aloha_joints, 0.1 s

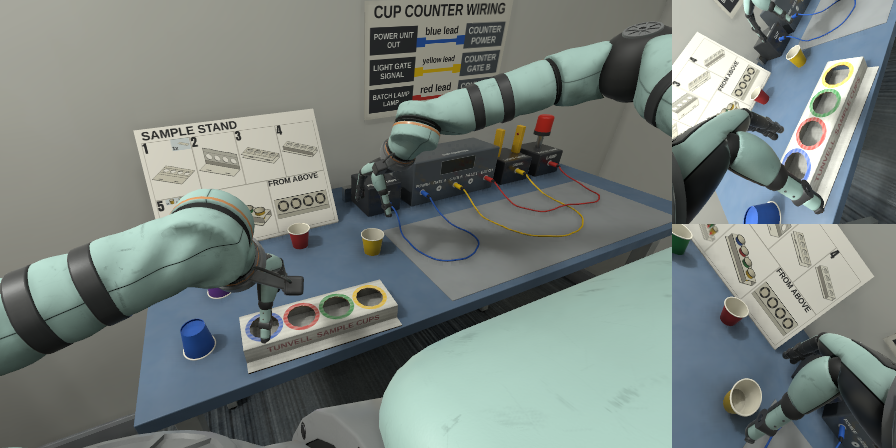R joints 105 54 -97 97 -130 61 -127, 600 -108 125, 0 0 -100, 98 17 0, 81, tips 13 -11 103, 18 86 105, 4 89 105. L joints 57 68 -47 139 80 -89 80, 410 150 102, -3 2 -100, -88 47 4, 81, tips 15 8 104, 18 -89 104, 3 -90 106. Torso joints 212. Base. Camera 53 185 444, 80 -31 -51, -38 -93 -4
[0.995, 1.195, -0.828, 2.428, 1.401, -1.559, 1.391, 1.00, 0.015, 0.008, 0.104, 0.018, -0.089, 0.104, 0.003, -0.090, 0.106, 1.834, 0.935, -1.694, 1.691, -2.276, 1.060, -2.216, 1.00, 0.013, -0.011, 0.103, 0.018, 0.086, 0.105, 0.004, 0.089, 0.105, 0.212, 0.000, 0.000, 0.000]

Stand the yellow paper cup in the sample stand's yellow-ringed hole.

[0.982, 1.213, -0.819, 2.417, 1.397, -1.546, 1.390, 1.00, 0.012, 0.008, 0.104, 0.018, -0.087, 0.105, 0.003, -0.089, 0.105, 1.828, 0.932, -1.696, 1.690, -2.284, 1.057, -2.207, 1.00, 0.013, -0.009, 0.104, 0.018, 0.088, 0.105, 0.004, 0.087, 0.105, 0.212, 0.000, 0.000, 0.000]
